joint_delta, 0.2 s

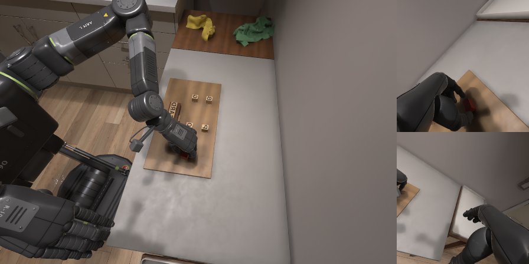R joints 132 32 -84 119 -92 95 -93, 421 -63 252, 0 0 -100, 100 0 0, 96, tips 15 -12 123, 21 106 124, 4 106 125, -13 107 122, -28 104 102. L joints 121 51 -118 118 -121 61 -103, 521 197 47, 0 0 -100, -100 3 0, 19, tips 15 -23 124, 15 -70 125, 6 -44 74, -10 -41 66, -21 -40 60. Torso joints 181. Camera 636 -21 638, -14 46 -87, 95 33 2

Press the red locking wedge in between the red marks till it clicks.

L488499497500484495509494t500496500i500505500m500500500r500500500l500500500
